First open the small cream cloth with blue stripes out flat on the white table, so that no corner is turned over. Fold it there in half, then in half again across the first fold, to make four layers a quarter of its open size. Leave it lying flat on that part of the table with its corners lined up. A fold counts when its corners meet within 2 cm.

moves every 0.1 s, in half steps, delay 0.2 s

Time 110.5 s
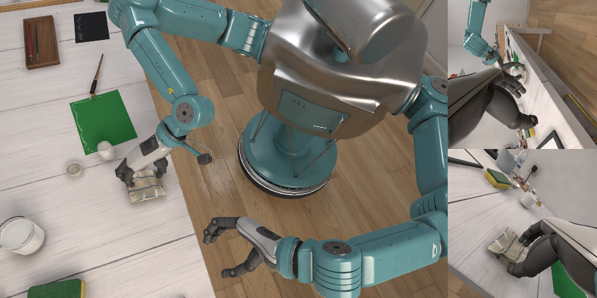C559 R466665329488599495408487463050t515516625i521579626m504581625e460602402 L510650281433569473542506410053t515487624i521419625m504419625e615628296

R500502500m500498500
hold
Rm500498500
R500502500501500498500
R500500500504500495500
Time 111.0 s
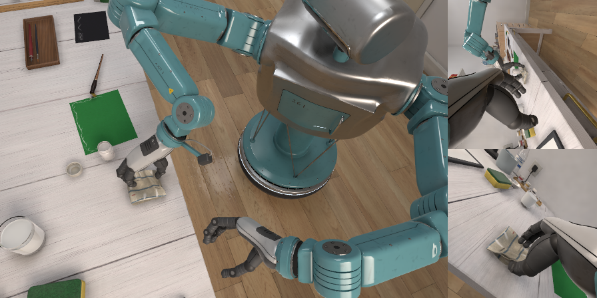C559 R466665329488599495408487463043t515519624i521577625m504578625e460602402 L510650281433569473542506410053t515487624i521419625m504419625e615628296

R500498500506500489500i500499500
R502496501505500487500m500499500
R504494501505500487500
R504496500505500487500
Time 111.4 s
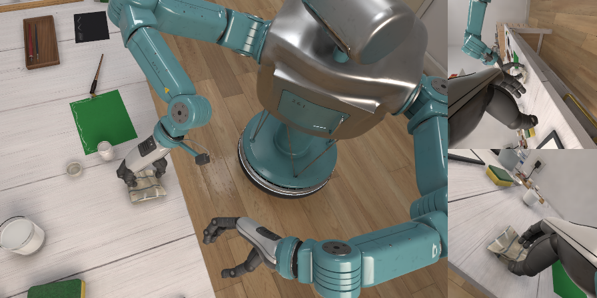C559 R467665329495600498407495463043t515518624i521576625m504576625e459602403 L510650281433569473542506410053t515487624i521419625m504419625e615628296

R504496500505500487500
R502496501505500487500
R502496501505500487500
hold
